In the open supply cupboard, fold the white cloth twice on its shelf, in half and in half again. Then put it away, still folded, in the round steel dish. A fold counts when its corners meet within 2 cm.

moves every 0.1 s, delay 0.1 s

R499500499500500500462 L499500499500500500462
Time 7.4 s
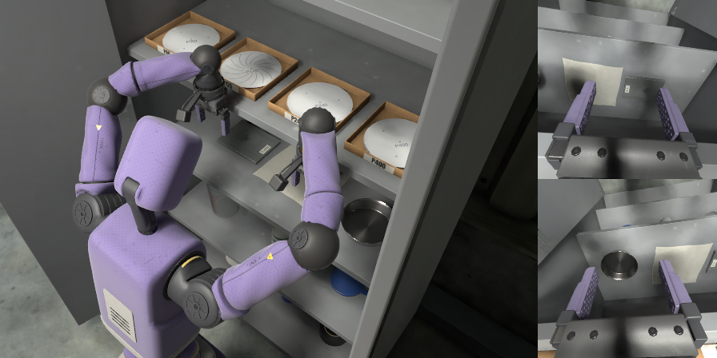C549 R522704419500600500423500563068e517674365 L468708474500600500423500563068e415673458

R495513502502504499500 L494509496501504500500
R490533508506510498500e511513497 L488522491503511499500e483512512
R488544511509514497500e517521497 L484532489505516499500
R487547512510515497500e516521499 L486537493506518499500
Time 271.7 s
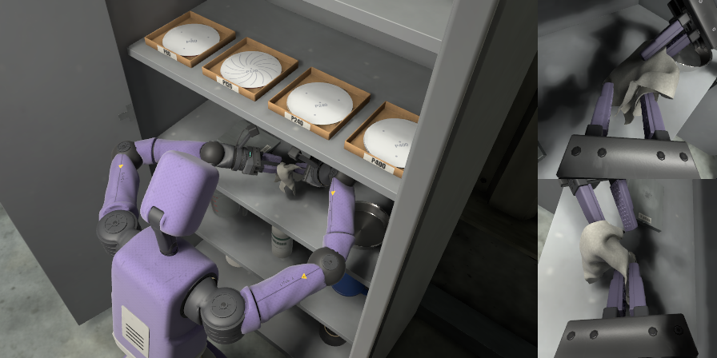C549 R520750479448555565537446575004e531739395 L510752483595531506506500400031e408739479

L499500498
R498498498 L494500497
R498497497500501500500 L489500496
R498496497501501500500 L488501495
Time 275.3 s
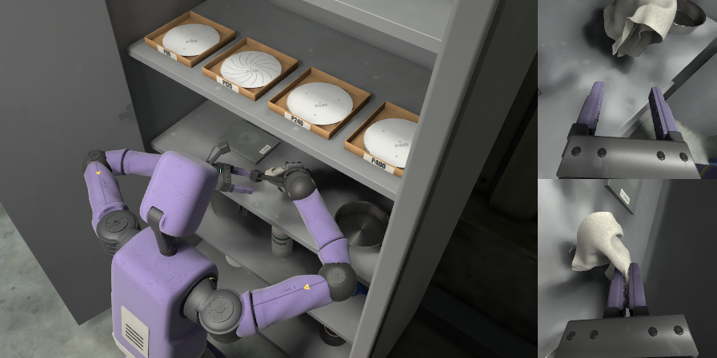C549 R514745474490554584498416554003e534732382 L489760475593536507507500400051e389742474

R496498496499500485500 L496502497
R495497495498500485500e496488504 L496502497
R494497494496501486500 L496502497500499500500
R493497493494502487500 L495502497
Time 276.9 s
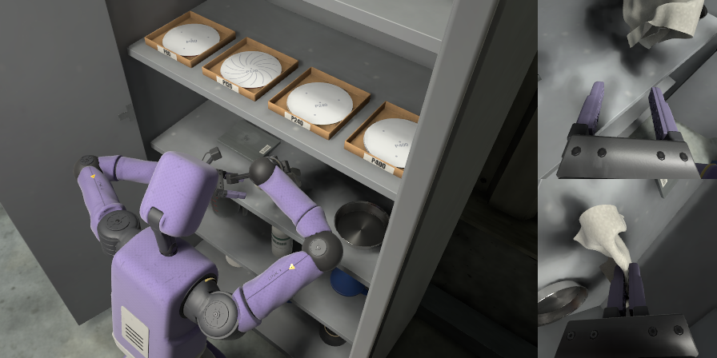C549 R507743469520573566471440575003e526717390 L484763473594534509510500400051e384744472

hold
L500498498500501495500
L501496497501502491500
L501496496501503489500
L501496495501504489500
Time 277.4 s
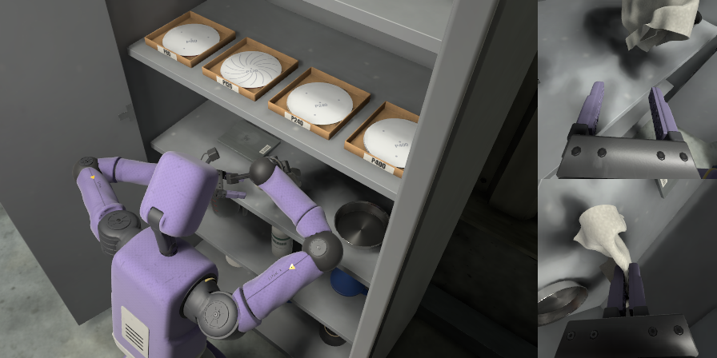C549 R507743469520573566471440575003e526717390 L485762473596528508508500400051e383746471

L501496495501503489500
L501496496501503489500
L501496496501504489500
L501496495500504489500
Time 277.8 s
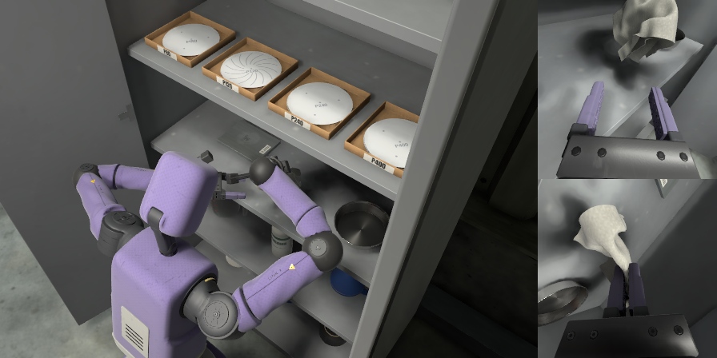C549 R507743469520573566471440575003e526717390 L485761472599511503503500400051e382752469

L501497495500503489500
L500497496500502490500
L499498498500501494500
hold
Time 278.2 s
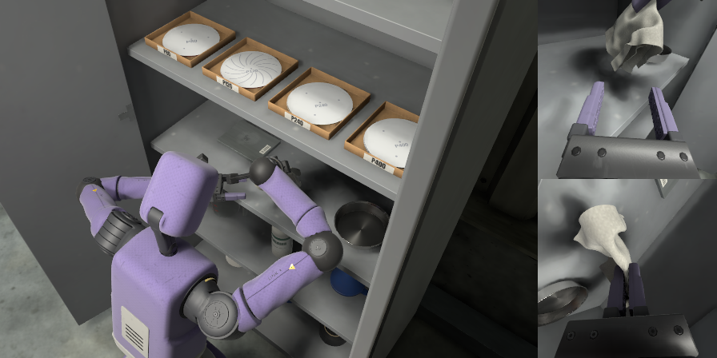C549 R507743469520573566471440575003e526717390 L486759470600495498498500400051e382762466

hold
L507500496500496499518
L514501495500493498500
L516501495500493498500
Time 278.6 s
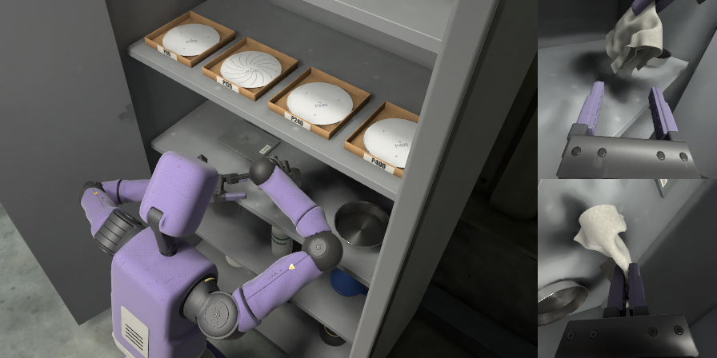C549 R507743469520573566471440575003e526717390 L487759470600492500500500400051e383765466

L516500495500495498500
L516500496501497498500
L516500498501498499500
L516500498500499499500
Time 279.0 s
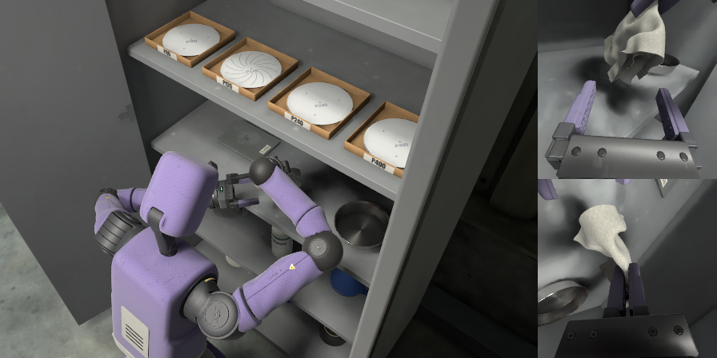C549 R507743469520573566471440575003e526717390 L494760468599489508508500400068e392773467

L515500499
L514500500
L514500500500499500500
L513500501
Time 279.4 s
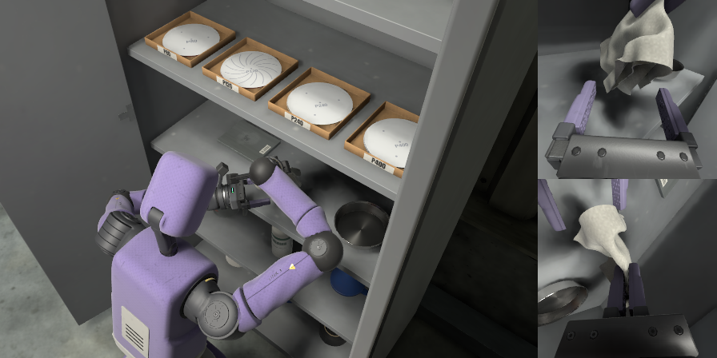C549 R507743469520573566471440575003e526717390 L502760468599488509509500400068e399775468

L511500501
L507499500
hold
L499499499
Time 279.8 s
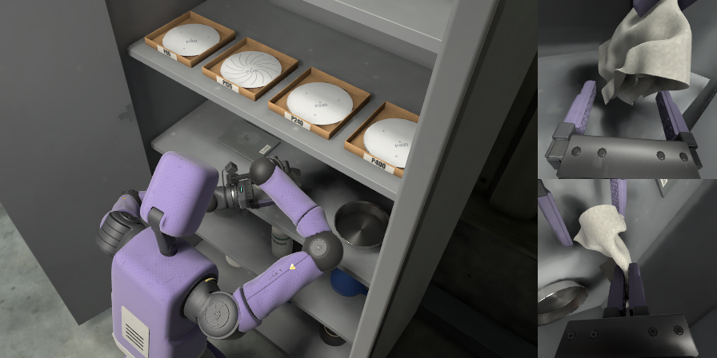C549 R507743469520573566471440575003e526717390 L507760469599488510510500400068e405776469

hold
hold
hold
L500500496500500501500
L501500493500500503500
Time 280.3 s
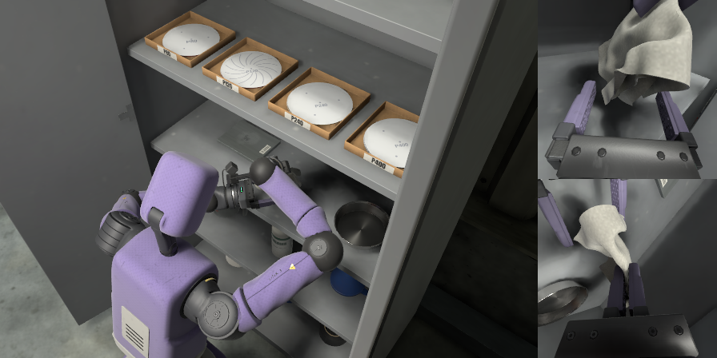C549 R507743469520573566471440575003e526717390 L507760469599488510510500400068e405776469

L502500493500500503500
L503501493500500503500
L504501494500501502500
L504501494500501502500
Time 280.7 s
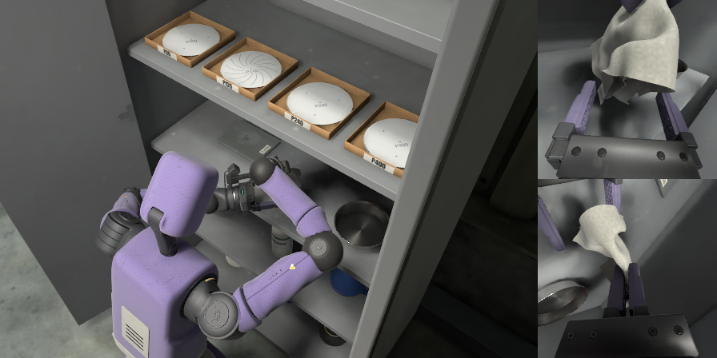C549 R507743469520573566471440575003e526717390 L508761467599492510510500400068e406775470

L504501494500501502500
L504502495
L502501497
hold
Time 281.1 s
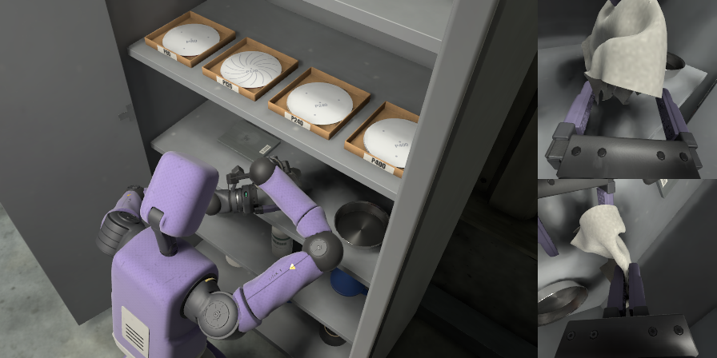C549 R507743469520573566471440575003e526717390 L510762465600495508508500400068e408774470

hold
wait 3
L500498500
hold
hold
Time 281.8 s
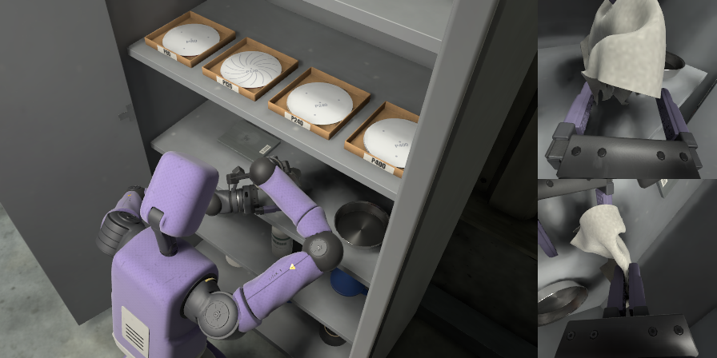C549 R507743469520573566471440575003e526717390 L510762465600495508508500400068e408774470

hold
L500500499500500500464
L501498499500501499500
L502497498
L503497498500500499500
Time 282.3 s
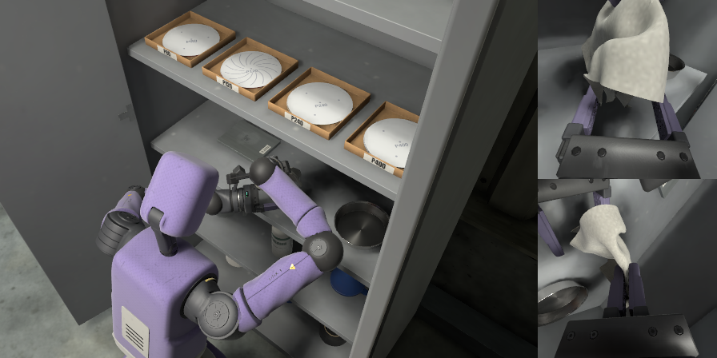C549 R507743469520573566471440575003e526717390 L510761465600494508508500400050e409774470

L504497499
L504498499
L503498498
L502498498
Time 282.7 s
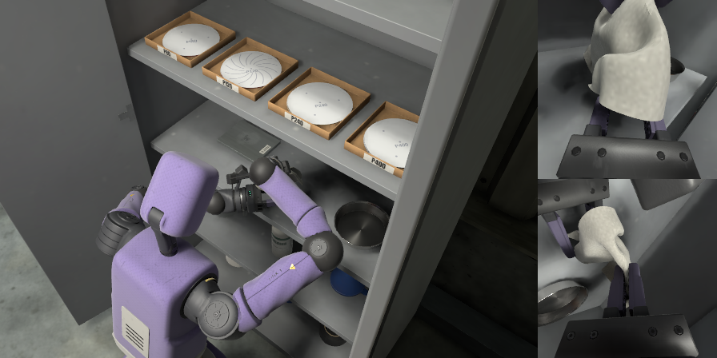C549 R507743469520573566471440575003e526717390 L512761465599493508508500400032e411774471

hold
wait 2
L499500499
hold
hold
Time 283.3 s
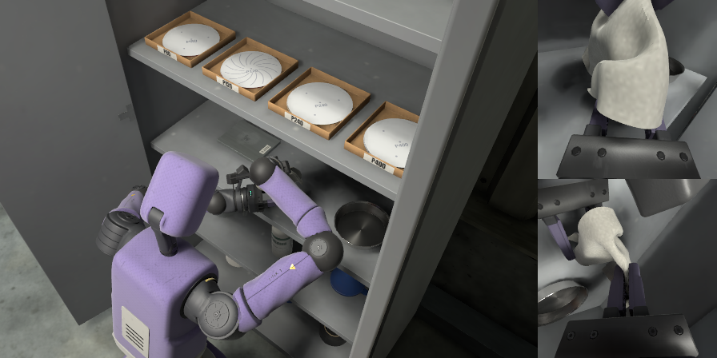C549 R507743469520573566471440575003e526717390 L513761464599493508508500400032e411774471

hold
R500498499500504500500 L497498501501497497536
R500496499500507501500 L494496504501494495500
R499495499501508501500 L493496504501493494500
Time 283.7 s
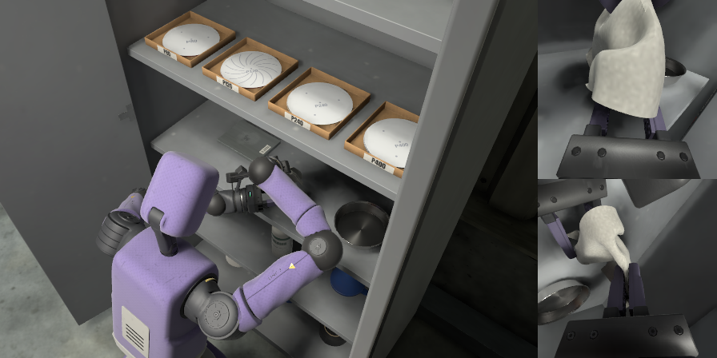C549 R507742469522573565474440576003e526716390 L512760465599491511511501401034e411776470

R499495499501508501500 L494496504501492493500
R499495499501508501500 L496496505501492492500
R500495499501509501500 L498496505502492493500
R500495499501508501500 L499496505502491493500
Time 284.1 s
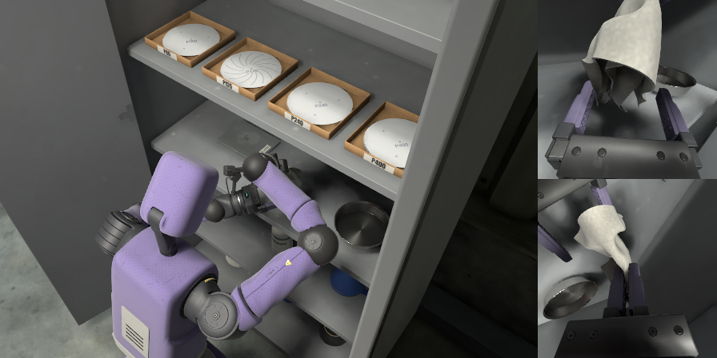C549 R507740469529572563485439578003e524714392 L510759468595480522522500403068e411783464

R499496498500507501500 L500496505502492493500
R499497498500505500500 L501497503501495496500
hold
hold
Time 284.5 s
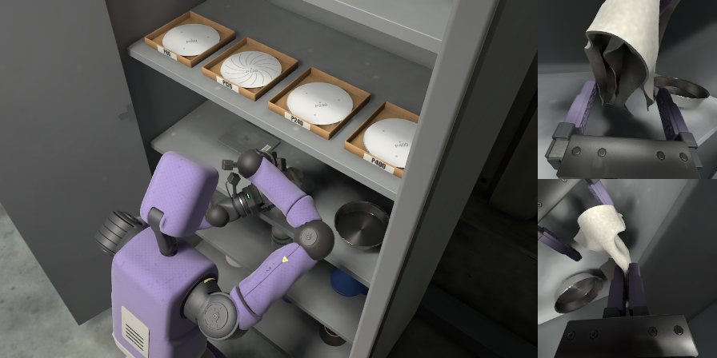C549 R507739469534572560493438578003e522712394 L510758470591473530532500405068e414790457

hold
hold
hold
hold
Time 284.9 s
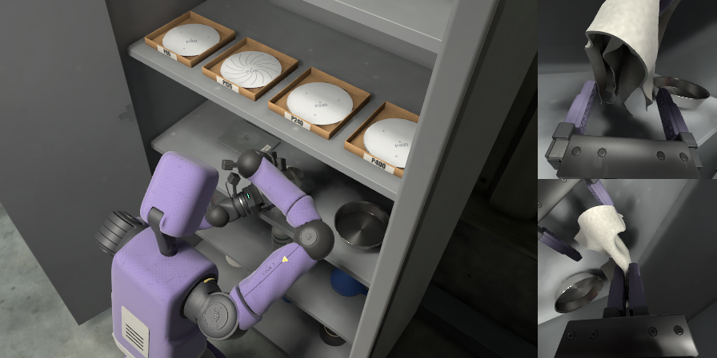C549 R507739469534572560493438578003e522712394 L510758470591473531532500405068e414790457

hold
hold
hold
hold
hold
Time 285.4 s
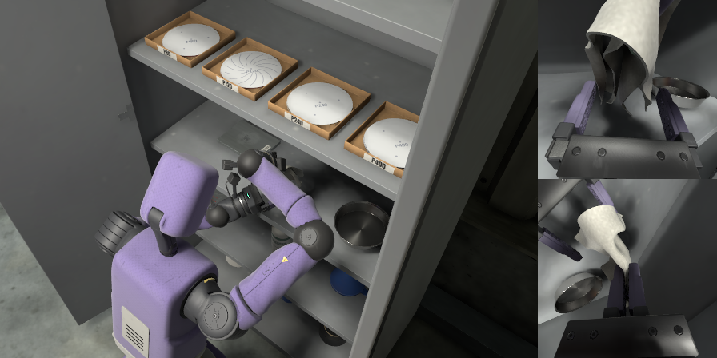C549 R507739469534572560492438578003e522712394 L510757470591473531532500405068e414790457

hold
L500498500500500500460
L500497500500500500460
L500498500500500500460
L500499499500500500469
L499499499
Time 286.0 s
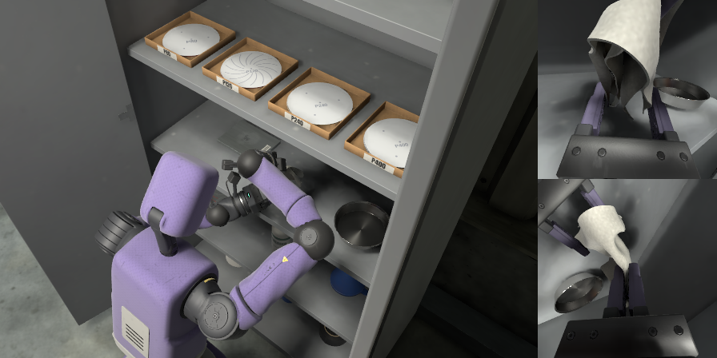C549 R507739469534572560492438578003e522712394 L510757470591473531532500405037e414789457

L499499499501500500496
hold
hold
hold
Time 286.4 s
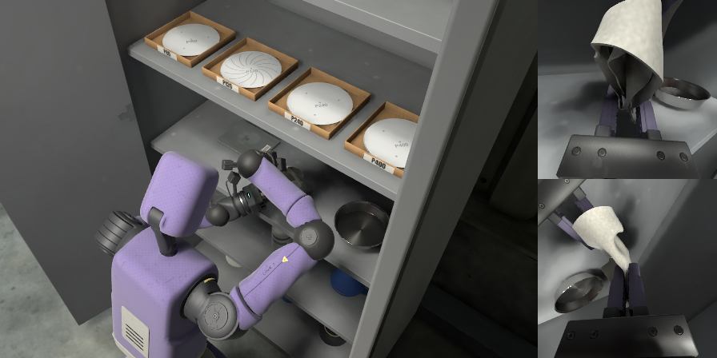C549 R507739469534572560492438578003e522712394 L510757470591473530532501405019e414789457

L498500498
L496500498
L495501498
L496501498
L496501498
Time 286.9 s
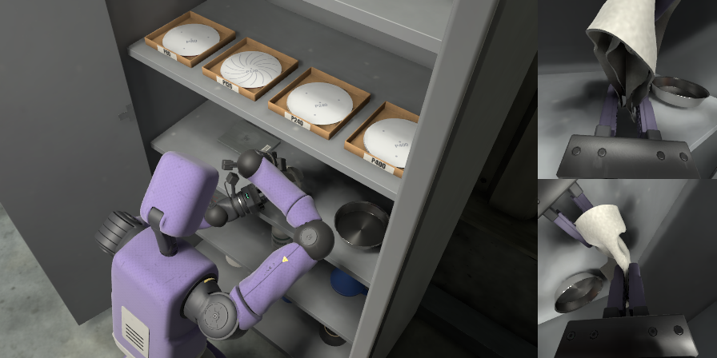C549 R507739469534572560492438578003e522712394 L509758470591473530532501405019e413790457

L496501498
hold
L499499498
hold
